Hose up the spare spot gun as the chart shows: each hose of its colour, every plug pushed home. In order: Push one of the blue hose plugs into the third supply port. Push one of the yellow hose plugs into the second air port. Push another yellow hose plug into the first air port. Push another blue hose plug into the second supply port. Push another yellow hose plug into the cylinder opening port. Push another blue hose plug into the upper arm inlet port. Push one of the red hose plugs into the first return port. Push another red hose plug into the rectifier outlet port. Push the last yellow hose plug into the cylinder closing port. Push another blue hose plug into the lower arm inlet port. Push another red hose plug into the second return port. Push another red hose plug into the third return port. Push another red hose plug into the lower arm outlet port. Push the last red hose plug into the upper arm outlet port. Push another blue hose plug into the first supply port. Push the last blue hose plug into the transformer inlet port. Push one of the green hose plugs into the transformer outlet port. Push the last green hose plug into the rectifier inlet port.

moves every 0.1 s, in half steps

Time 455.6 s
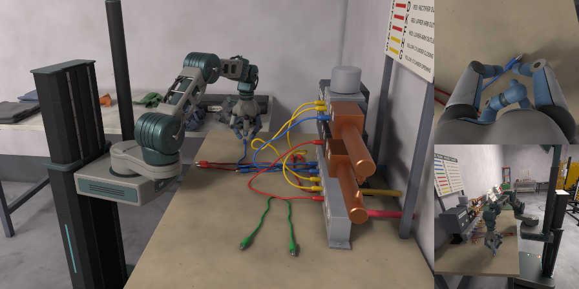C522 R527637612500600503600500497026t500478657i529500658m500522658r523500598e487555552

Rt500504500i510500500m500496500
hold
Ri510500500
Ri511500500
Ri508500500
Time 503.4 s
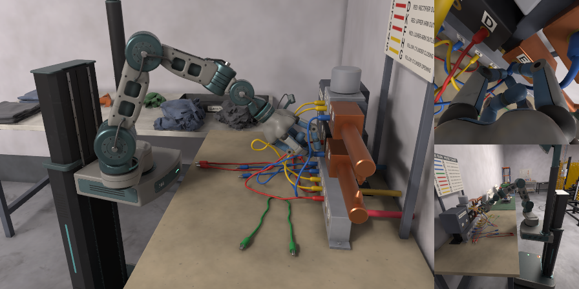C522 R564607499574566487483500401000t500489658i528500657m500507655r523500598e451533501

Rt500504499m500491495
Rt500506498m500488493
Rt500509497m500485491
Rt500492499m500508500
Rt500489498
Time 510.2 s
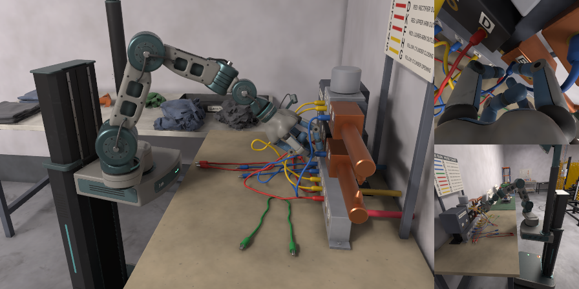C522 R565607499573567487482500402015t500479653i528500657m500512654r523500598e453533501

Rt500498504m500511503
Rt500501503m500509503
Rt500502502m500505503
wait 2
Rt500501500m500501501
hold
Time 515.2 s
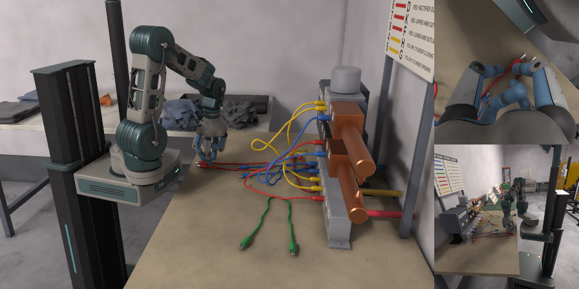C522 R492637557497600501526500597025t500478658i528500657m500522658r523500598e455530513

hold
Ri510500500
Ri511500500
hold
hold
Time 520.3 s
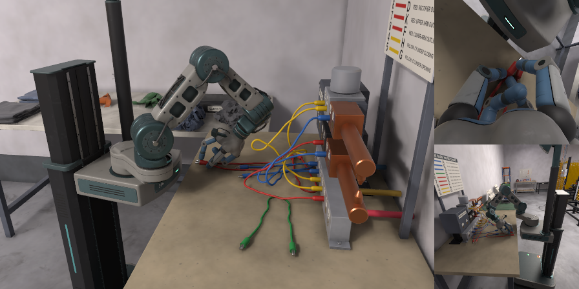C522 R491642559438577517525500597003t500487658i538500659m500510656r523500598e493546519

Rt500511495i488500499m500484490
Rt500514494i487500498m500484490
Rt500516494i488500498
hold
hold
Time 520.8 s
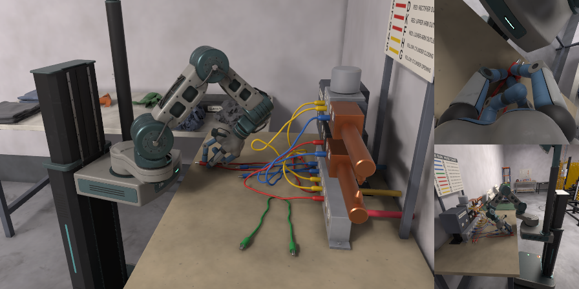C522 R491642559438577517525500597003t500490659i524500657m500512657r523500598e493546519

hold
hold
hold
R500498500
R500492500
R500482500
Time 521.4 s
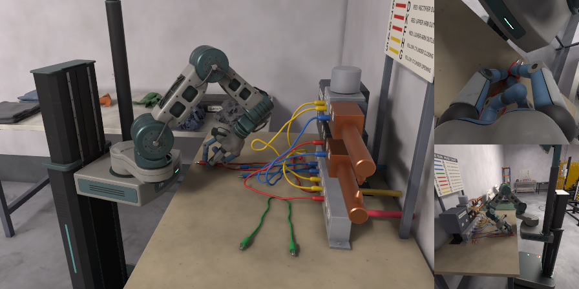C522 R491641559438577517525500597003t500490659i524500657m500512657r523500598e493546519

R498466496500504500500
R498450490499510498500
R493442477497524495500
R489440463497538493500
R483442449496552491500
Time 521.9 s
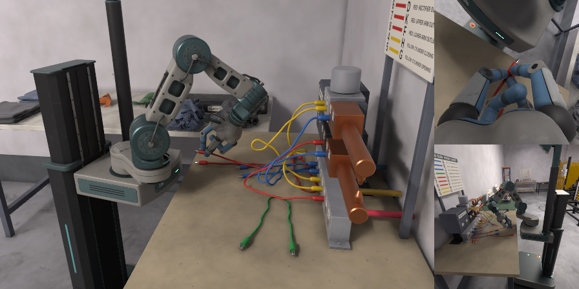C522 R490629554445579525541500591003t500490659i524500657m500512657r523500598e481537511

R481444440492562488500
R480444439490566489500
R478444439489568490500
R480446439488566492500
R480448439487566495500
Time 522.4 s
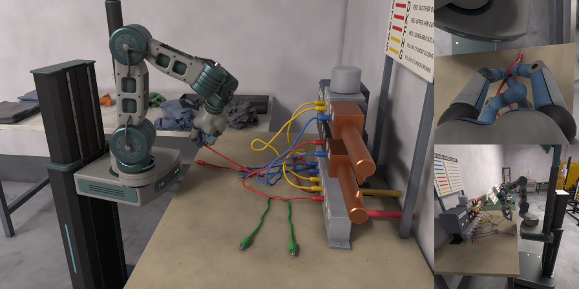C522 R486614539475587542586500551003t500490659i524500657m500512657r523500598e444528498

R487458435488564497500
R494470430490562498500e409500498
R504486423494560501500
R512498417496558502500
R519506414498556501500
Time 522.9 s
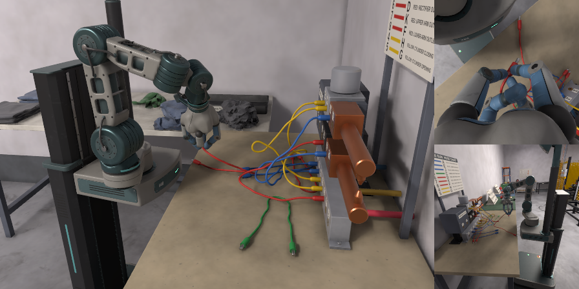C522 R487608517503591542600501491003t500490659i524500657m500512657r523500598e423528498

R519510412499556498500
R516510411499556498500t500500498i503500500m500490495
R519510412498556501500t500500497i506500500m500485492
R524512418498556501500t500501496i508500501
R531514424497556499500t500504496i508500501m500489495
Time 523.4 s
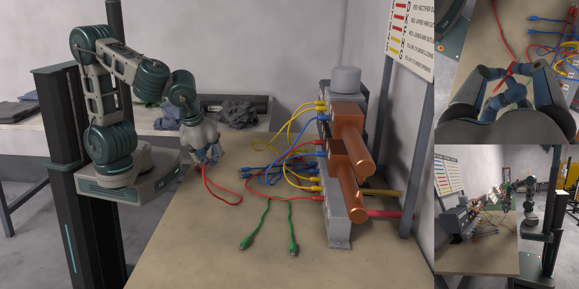C522 R493611494524590535582501442004t500487657i529500657m500509656r523500598e420528499

R543518436497556499500t500508496i504500501m500489494
R558524449498554501500t500512496i499500501m500485491
R571528463498552501500t500516496i495500500m500484490
R579528470497550499500t500514498
R580528474497550499500t500515496i494500499m500484490
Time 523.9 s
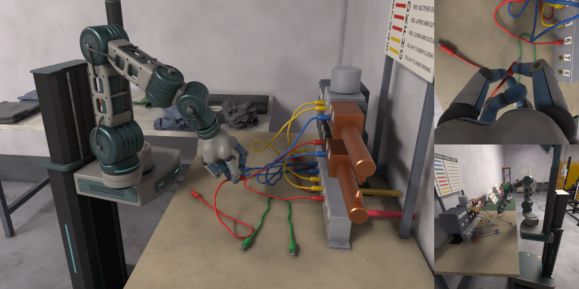C522 R510618481537591520545501411003t500490660i528500658m500512658r523500598e428528496

R581530475498550496500t500516493i493500498m500483490
R580530478498550492500t500515490i495500498m500483490e546502490
R579528485500550485500t500509492
R576526498502548471500t500502495i500500499m500483491
R574526507501544460500t500501495i503500500
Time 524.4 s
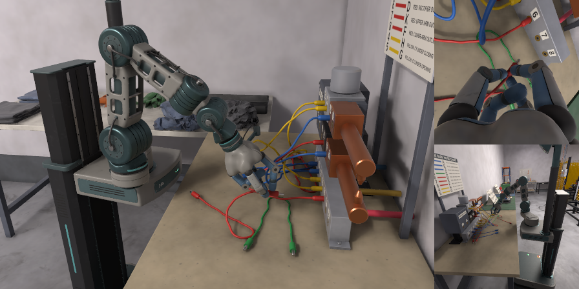C522 R531626476554584501501501400003t500488658i524500656m500510657r523500598e440528494

R568526513498536457500t500503494i505500501e536506501
R563526513496528462500t500507493i507500502e549510497
R557528509494516474500e559516495
R554530506497508484500e564520495
R549530501
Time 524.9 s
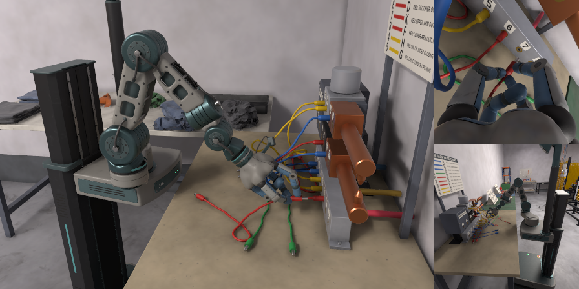C522 R546632476571569488483500402003t500484656i530500658m500507655r523500598e454532493

R542528500
R530522499
R520512500
R509504500
hold
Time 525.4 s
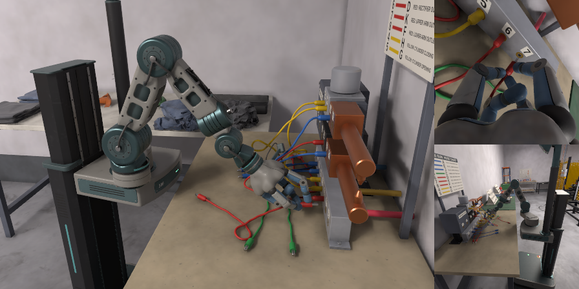C522 R553637476572568487483500402003t500484656i531500658m500507655r523500598e463535492

hold
hold
hold
R501500502
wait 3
Rt500511500i496500499
hold
Rt500511500
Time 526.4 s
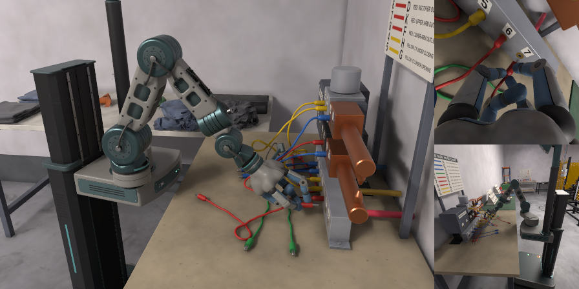C522 R553637476572568488483500401003t500487659i529500658m500509657r523500598e463535492

Rt500512499
Rt500514496
Rt500514494i499500500m500484491
Rt500509492
Rt500499497
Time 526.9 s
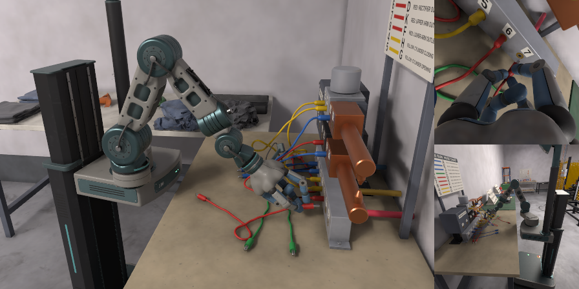C522 R553637476572568488483500401003t500492660i527500657m500514659r523500598e463535492

Rt500492499
Rt500494497
Rt500498496
Rt500507494
Rt500515494
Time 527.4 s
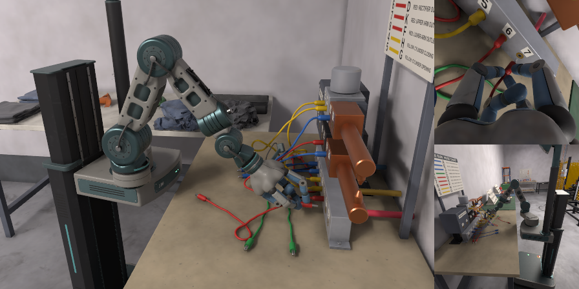C522 R553637476572568488483500401003t500482657i526500657m500504654r523500598e463535492

Rt500513499
Rt500511500
Rm500489493
hold
hold
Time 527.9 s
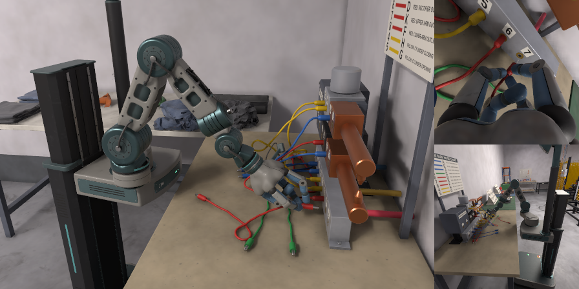C522 R553637476572568488483500401003t500487660i526500657m500508657r523500598e463535492

R505500497500496500500
R510498493499490503500
R515496489500488504500
R514496487501488502500
R509496491500492500500
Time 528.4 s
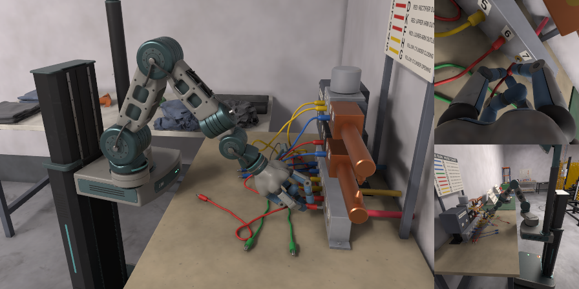C522 R556637474571570493490500400003t500487660i526500657m500508657r523500598e463536489

R503498496500496500500
hold
hold
hold
hold
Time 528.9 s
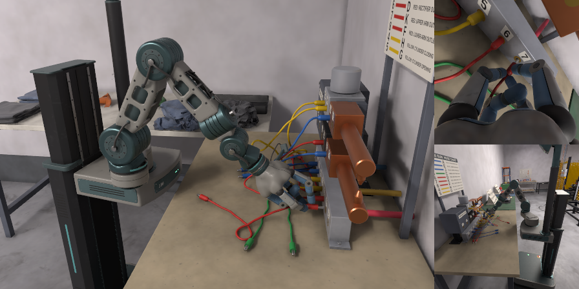C522 R556636474571570494492500400003t500487660i526500657m500508657r523500598e463536488

hold
hold
hold
hold
hold
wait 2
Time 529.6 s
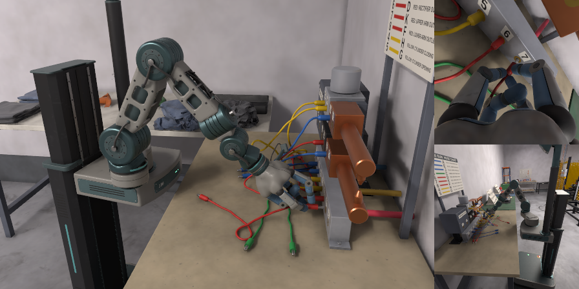C522 R556636474571570494492500400003t500487660i526500657m500508657r523500598e463536488

R503504501
R506508504
R507510501
R507510497
R506508495
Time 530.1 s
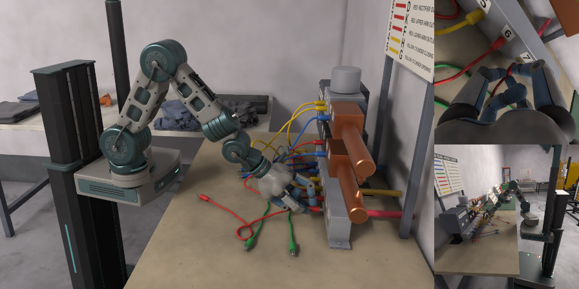C522 R557639474571570494492500400003t500487660i526500657m500508657r523500598e466537488

R505504497
R504500500
R504498500
hold
hold
hold
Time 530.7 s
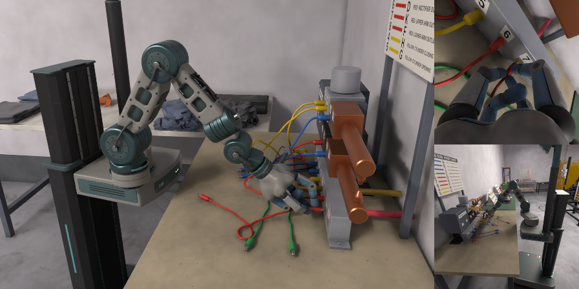C522 R558639474571570494492500400003t500487660i526500657m500508657r523500598e467538488

R505498497502498504500
R511498495501496506500
R517498494
R525498497
R530500497500500500500
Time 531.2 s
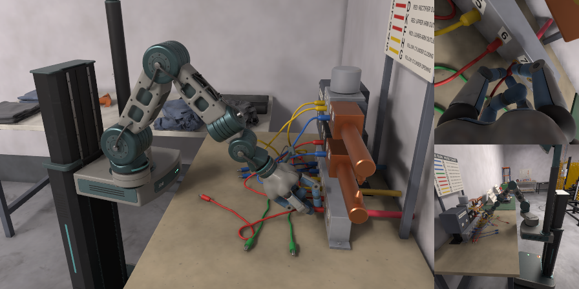C522 R560638473569572496494500400003t500487660i526500657m500508656r523500598e468538487

R531498496
R533496496
R534496497
R526498499
hold
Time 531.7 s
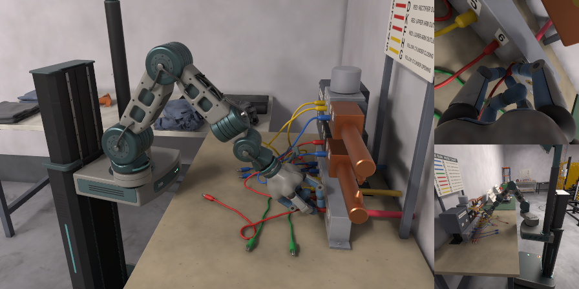C522 R562639473568573496494500400003t500485660i526500657m500507655r523500598e470539487

hold
R520498500
R516498501
R508498503
R499498503
R495498504
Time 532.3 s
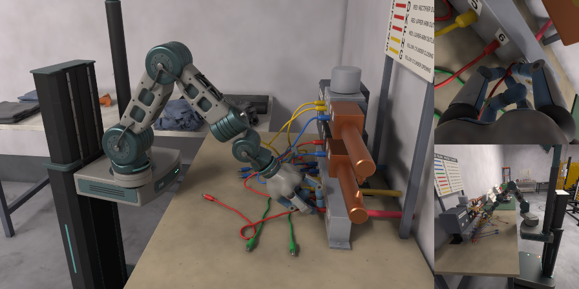C522 R562638473569572496494500400003t500485661i526500657m500507655r523500598e469539487

R493498503
hold
R494500501
hold
hold
Rt500494499i502500500m500507500
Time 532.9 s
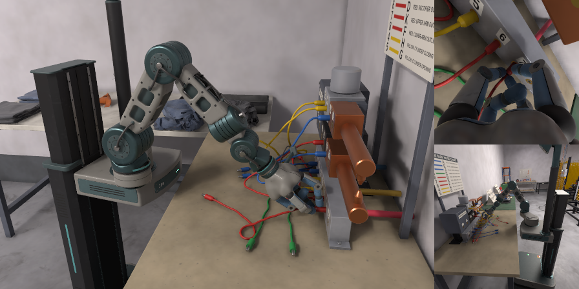C522 R561638473570572496494500400002t500486661i526500657m500507655r523500598e468538487

Rt500489498
Rm500508500
Rt500490499m500508501
Rt500498499m500510502
R501500502t500502499m500508502
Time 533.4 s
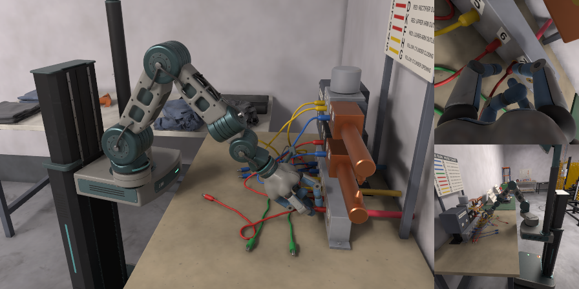C522 R561638473569572496494500400025t500473658i528500657m500517656r523500598e468538487

R501500502
Rt500503500m500502501
hold
Rt500501500
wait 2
R494492501
R483482501
